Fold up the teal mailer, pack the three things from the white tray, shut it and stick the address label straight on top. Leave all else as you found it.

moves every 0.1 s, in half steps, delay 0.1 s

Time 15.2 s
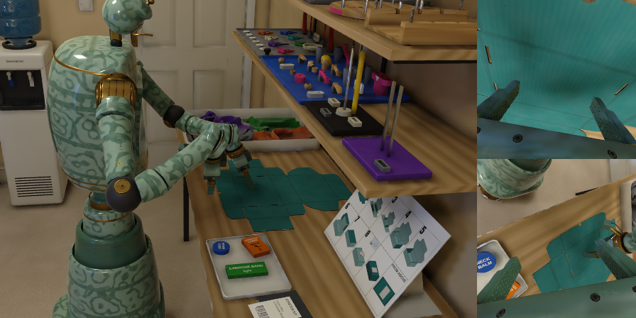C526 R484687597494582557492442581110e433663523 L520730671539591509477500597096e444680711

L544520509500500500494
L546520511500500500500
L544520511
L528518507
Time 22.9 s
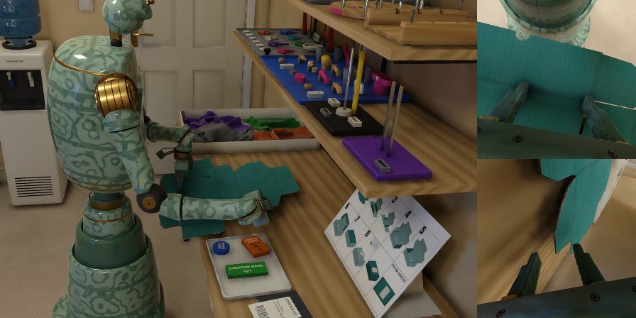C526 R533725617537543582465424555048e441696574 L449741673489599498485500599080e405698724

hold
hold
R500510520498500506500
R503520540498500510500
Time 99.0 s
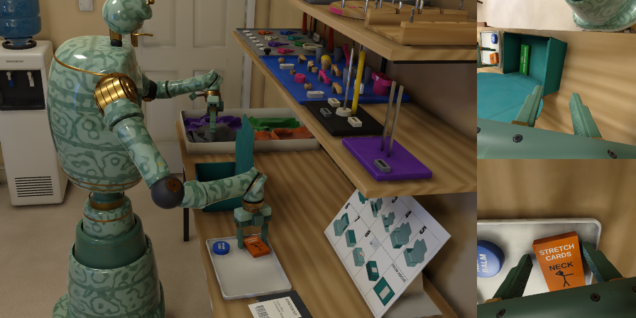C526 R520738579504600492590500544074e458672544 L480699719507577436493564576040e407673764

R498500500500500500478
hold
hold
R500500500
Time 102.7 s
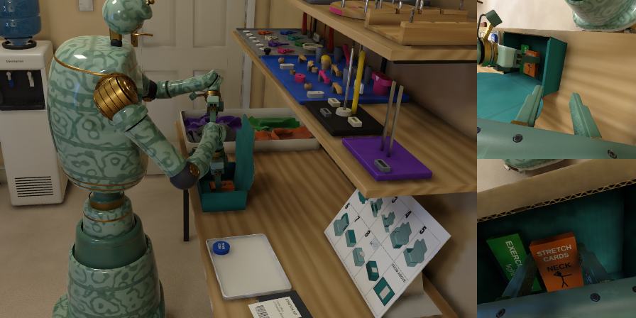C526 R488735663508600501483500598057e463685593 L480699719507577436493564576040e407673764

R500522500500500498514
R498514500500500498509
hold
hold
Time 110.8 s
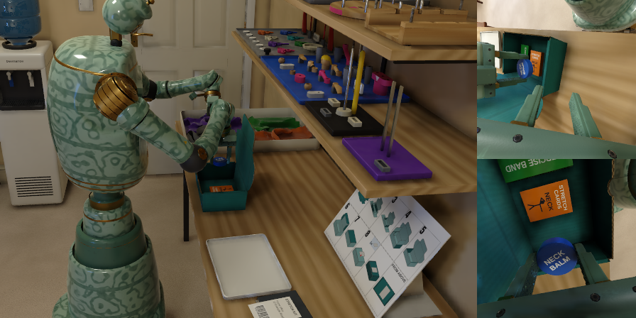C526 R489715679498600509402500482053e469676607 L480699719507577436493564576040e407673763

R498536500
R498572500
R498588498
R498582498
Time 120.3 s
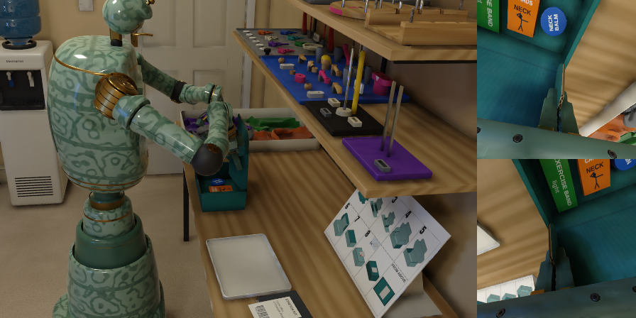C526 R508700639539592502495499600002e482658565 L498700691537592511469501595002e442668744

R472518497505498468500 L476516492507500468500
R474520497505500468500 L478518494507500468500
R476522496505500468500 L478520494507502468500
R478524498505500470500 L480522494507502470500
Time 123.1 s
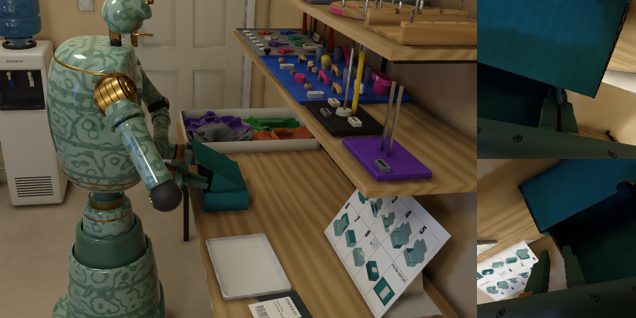C526 R480711629584543531483466593020e458669541 L485715688595522521476511596002e421684745

R501482466547474557500e502346394
R495480472545474557508
R488480482545472557500
R484480488547472557500
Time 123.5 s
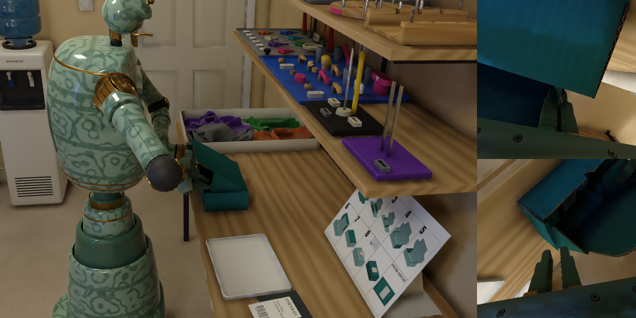C526 R480707622555556562489432572021e454642522 L485715688595522521476511596002e421684745

R482480492545474553508
R486482494535478543500
R488488496525482536500
R490490496521484530500
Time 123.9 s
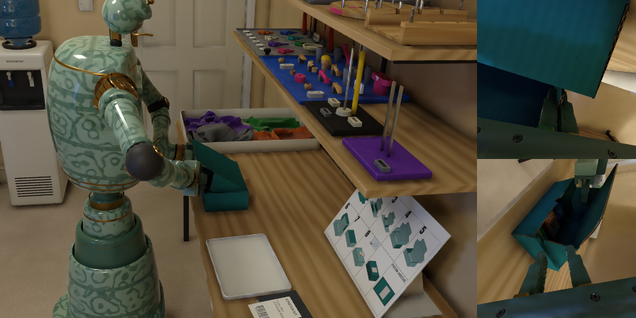C526 R477704621524549584506413549029e446638517 L485715688595522521476511596002e421684745

R492490496523486530500
R494484500529484533505
R494474508541476549500
R500466518553470563500
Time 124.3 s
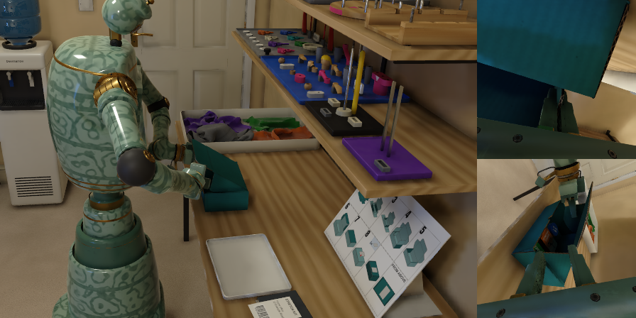C526 R475702621507539592520409537034e443641517 L485715688595522521476511596002e421684745

R517460532557468571500
R523464538549472559500
R515480526529484533500
R504494510510494512500
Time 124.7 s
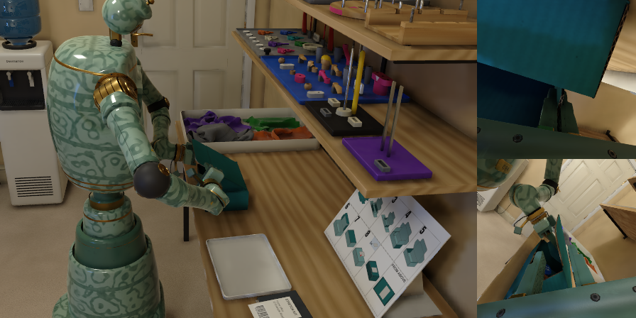C526 R478695626477499597555417512034e452655526 L485715688595522522476511596002e421684745

hold
hold
hold
Le476514496
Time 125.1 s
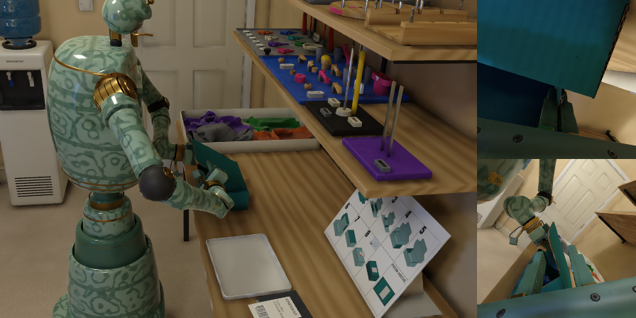C526 R478694627475494597559420510034e453657528 L485715688595522522476511596002e421684745

Le452524493
Le440528491
Le440526487
Le438526483
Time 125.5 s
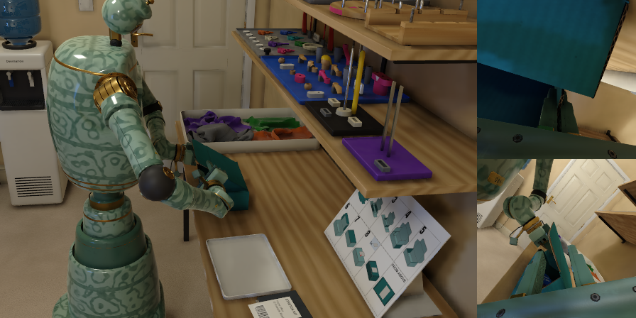C526 R478694627475494597558420510034e453657528 L485715688595522521476511596002e414687744

Le452520485
hold
hold
hold
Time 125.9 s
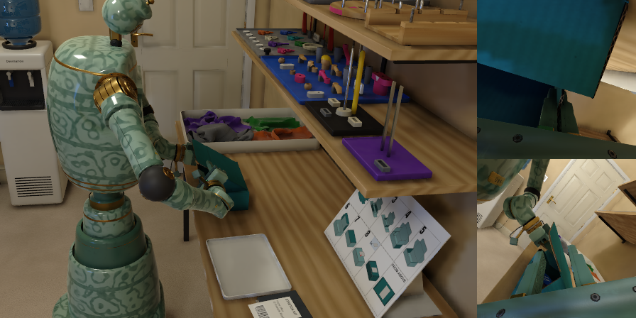C526 R478694627475494597559420510034e453657528 L485715688595522521476511596002e405691742

R492502520500500496500
R485504538502500492500
R481504548502500492500
R481504546500500492466
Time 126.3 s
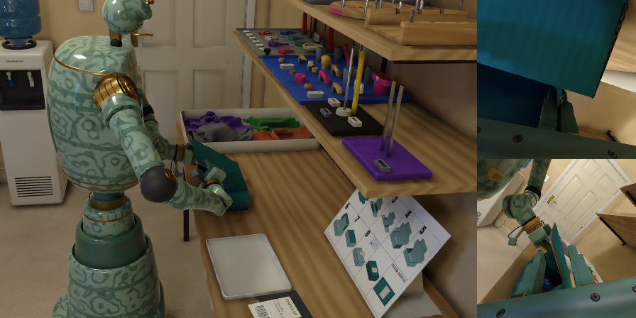C526 R476695632475494597556417509034e454659530 L485715688595522521476511596002e405691742

R487502530
R494500510500500498500
hold
hold
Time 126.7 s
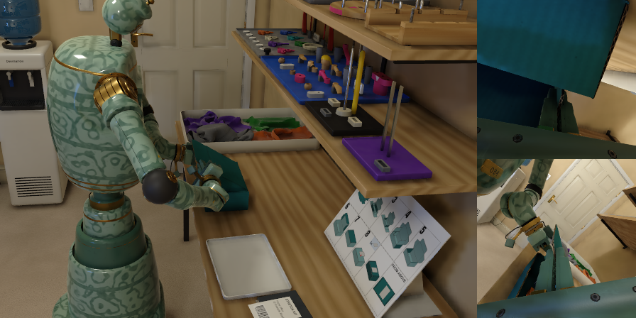C526 R474695637475494597553416509002e454661532 L485715688595522521476511596002e405691742

hold
L498506500500498506518
hold
hold
L498500502500500502500
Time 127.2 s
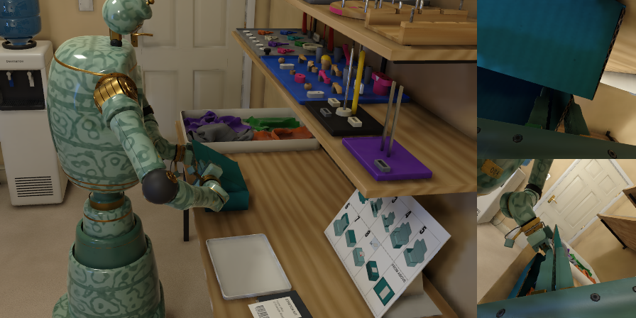C526 R474695637475494597553416509002e454661532 L485716688595524522475510596020e405691741

L492498500
L460490491
L426482483500502502500
L424478493502514508500
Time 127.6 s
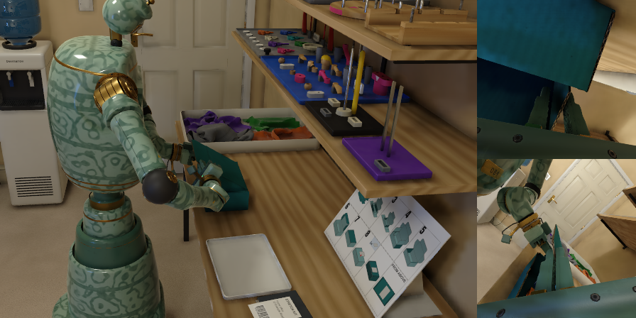C526 R474695637475494597553416509002e454661532 L480715687595524522475510596020e402692741

L444480509506530514494e487456574
L473482527508546520500e516420610
L491484536511554526500e526390626
L497482542511558528500e522366622
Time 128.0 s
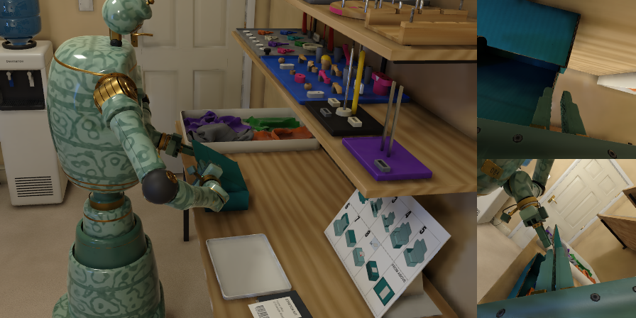C526 R474695637475494597553416509002e454661532 L469710690593537495504503600014e400677761

L497482540511558530520
L497478530511560530500
L496474518511560530533
L498472508509558530500
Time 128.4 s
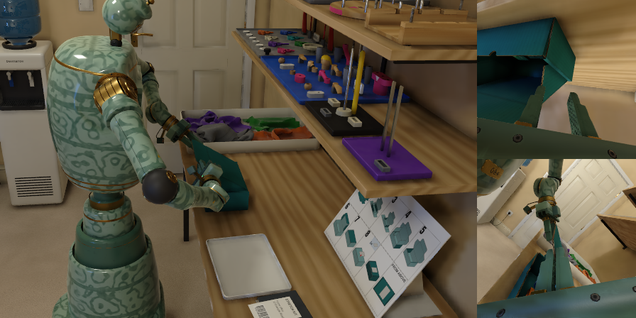C526 R474695637474494597553416509002e454661532 L469706696574557464544500590062e401650779

L498470500509556528527
L500470498506552524500e540410513
L500474498506546522500e552412505
L500476498506544522520e562412495
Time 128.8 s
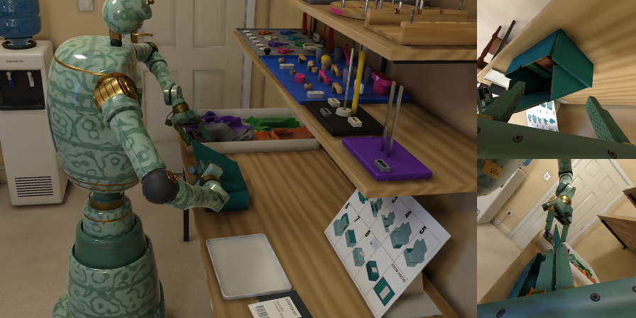C526 R474695637474494596553416509002e454661532 L468701696545570445573507568089e408632782

L502476490508544524500e580414480
L508476482508544522500e581434472
L515484454508540520500e589476462
L522492422504534516500
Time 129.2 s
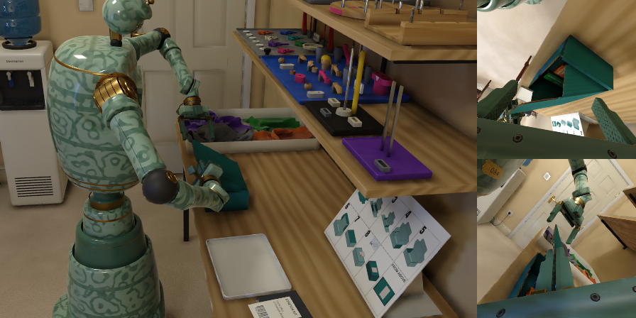C526 R474695637474494596553416509002e454661532 L468697693519577440587515547109e420621779

L524500404504530514500
L526504399504528514500
L526504397506528514500
L528502399504528512500
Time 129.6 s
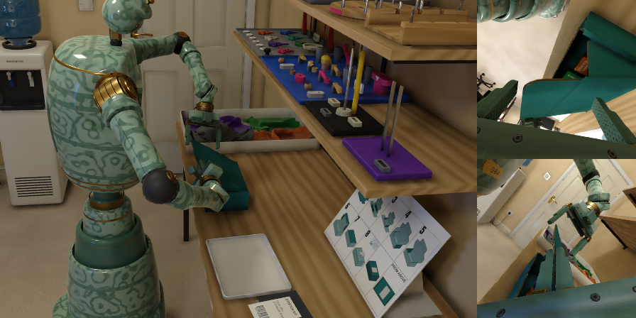C526 R474695637474494596553416509002e454661532 L474698673497581441593524528109e442621765

L521500428502518508500
L509500468500508504500
hold
hold
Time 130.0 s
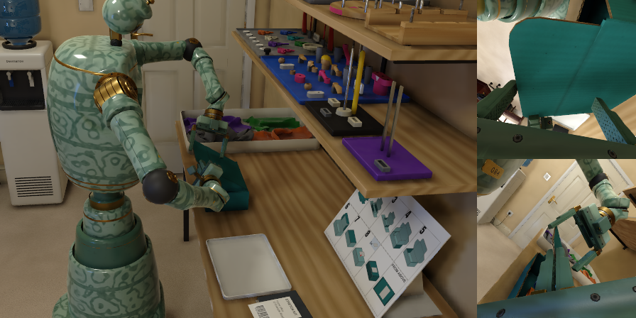C526 R474695637474494596553416509002e454661532 L477698661486581443594529517109e455624751

hold
hold
L498508492
L496516484500498498500
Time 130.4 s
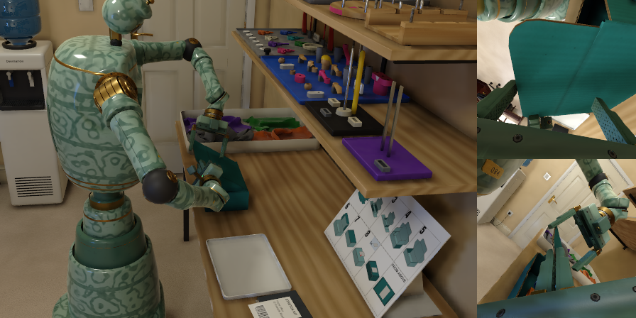C526 R474695637474494596553416509002e454661532 L477698661486581443594528517109e455624751

L496520480
R500502500500500496500 L496520482502498498500e514498482
R498508498504500480500 L496514490504498492500
R498512496507498460500 L496508498504500486500
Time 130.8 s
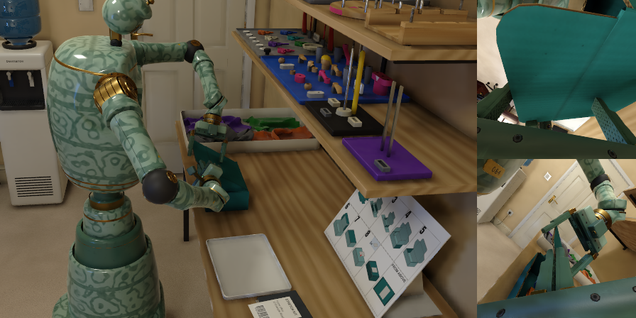C526 R474696637474495596551415509002e454661532 L476702657489582444595526519109e457625748

R498514496509498448500 L496506500504500484500
R498516498509500446500 L496506500504500484500
R498518500509502444500 L498506500504500482500
R500518500509504444500 L498506498504500484500
